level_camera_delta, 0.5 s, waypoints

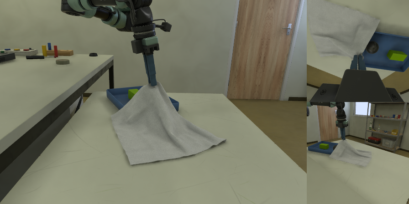R 1 169 710, 18 98 7, -48 2 87, 3. Camera 1019, 1 32 95, 100 -2 0

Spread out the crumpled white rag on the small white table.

R503501489479505470503
